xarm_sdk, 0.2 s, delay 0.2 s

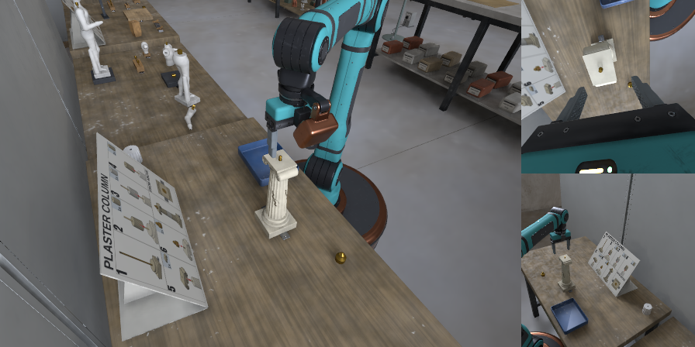R 468 116 298, 0 0 -100, -94 33 0, 81. Camera 913 439 717, -54 -50 -68, -69 72 2
arm.set_servo_cartesian([468.4, 116.3, 297.6, 179.9, 0.1, -109.1])
arm.set_gripper_position(624)

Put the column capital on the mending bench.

arm.set_servo_cartesian([470.9, 92.3, 272.8, 179.9, 0.1, -109.2])
